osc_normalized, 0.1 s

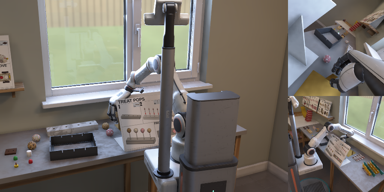R 649 234 75, 0 0 -100, -21 98 0, 23, tips 22 44 177, 34 88 178, 9 89 178, -14 57 94, -30 56 84. Base. Camera -1197 548 832, 92 -24 -30, -25 -97 2

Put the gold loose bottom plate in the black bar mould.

[0.000, 0.000, 0.000, 0.000, 0.000, 0.000, 0.78, 0.000, 0.010, 0.000, 0.000, -0.010, 0.000, 0.000, -0.009, 0.000, 0.000, 0.000, 0.000, 0.000, 0.000, 0.000, 0.000, 0.000, 0.000]
